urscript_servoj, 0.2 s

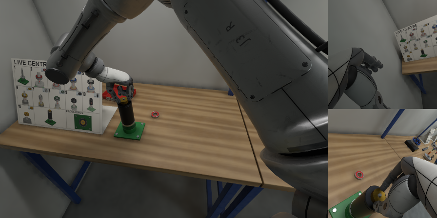R joints 128 16 -126 86 128 -83 157, 633 -46 186, -1 0 -100, -3 -100 0, 12, tips 15 31 134, 16 71 135, 7 47 70, -11 45 62. L joints 14 108 32 104 106 -94 26, 459 524 501, 0 0 -100, -100 0 0, 104, tips 9 10 133, 25 -112 135, 7 -113 135, -11 -113 131. Torso joints 712. Base. Head -20 41. Camera 132 -25 558, 70 -26 -66, -34 -94 0
servoj([2.2261, 0.2854, -2.2039, 1.5054, 2.2266, -1.4431, 2.7375]) # right
rq_move(225) # right
set_thumb([0.015, 0.031, 0.134]) # right
set_index([0.016, 0.071, 0.135]) # right
set_middle([0.007, 0.047, 0.070]) # right
set_ring([-0.011, 0.045, 0.062]) # right
servoj([0.2501, 1.8865, 0.5509, 1.8144, 1.8465, -1.6338, 0.4590]) # left
rq_move(0) # left
set_thumb([0.009, 0.010, 0.133]) # left
set_index([0.025, -0.112, 0.135]) # left
set_middle([0.007, -0.113, 0.135]) # left
set_ring([-0.011, -0.113, 0.131]) # left
set_torso([0.712])
set_base([0.000, 0.000, 0.0000])
set_head([-0.3514, 0.7239])

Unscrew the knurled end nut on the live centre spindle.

servoj([2.2777, 0.3606, -2.2165, 1.7304, 1.9743, -1.2477, 2.5851]) # right
rq_move(255) # right
set_thumb([0.020, 0.071, 0.116]) # right
set_index([0.023, 0.033, 0.117]) # right
set_middle([0.007, 0.048, 0.068]) # right
set_ring([-0.011, 0.046, 0.061]) # right
servoj([0.2484, 1.8858, 0.5489, 1.8156, 1.8453, -1.6305, 0.4590]) # left
set_torso([0.713])
set_base([0.000, 0.000, 0.0005])
